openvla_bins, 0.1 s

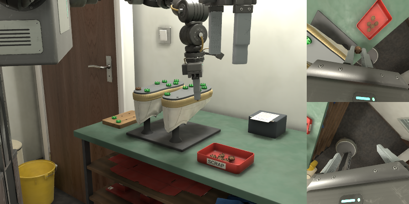R 120 -84 558, 2 96 27, 13 26 -96, 110. L 154 -23 1180, 10 96 24, -17 26 -95, 21. Camera 508, -2 -96 -26

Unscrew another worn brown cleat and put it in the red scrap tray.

128 128 128 128 128 128 255 136 144 126 127 126 125 0
